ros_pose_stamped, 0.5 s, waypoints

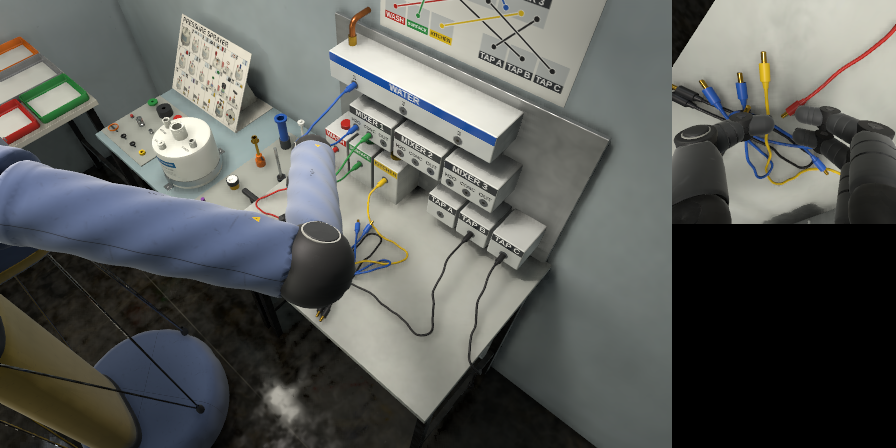R 657 -331 864, 7 -5 -100, 63 78 0, 22, tips 0 -23 159, 15 22 160, -15 22 160. Base. Camera 254 -969 1961, 35 49 -80, 76 -64 -6
pose: {position: {x: 0.6567, y: -0.3310, z: 0.8643}, orientation: {x: 0.332, y: 0.942, z: -0.014, w: 0.041}}
gripper: {position: 0.0224}
thumb: {thumb_x: 0.0000, thumb_y: -0.0230, thumb_z: 0.1587}
index: {index_x: 0.0152, index_y: 0.0219, index_z: 0.1600}
middle: {middle_x: -0.0152, middle_y: 0.0219, middle_z: 0.1604}
base: {forward: 0.0000, left: 0.0000, turn_left: 0.000}

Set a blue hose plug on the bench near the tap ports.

pose: {position: {x: 0.6503, y: -0.3390, z: 0.8683}, orientation: {x: 0.054, y: 0.998, z: -0.002, w: 0.043}}
gripper: {position: 0.0227}
thumb: {thumb_x: 0.0000, thumb_y: -0.0236, thumb_z: 0.1596}
index: {index_x: 0.0152, index_y: 0.0221, index_z: 0.1600}
middle: {middle_x: -0.0152, middle_y: 0.0221, middle_z: 0.1604}
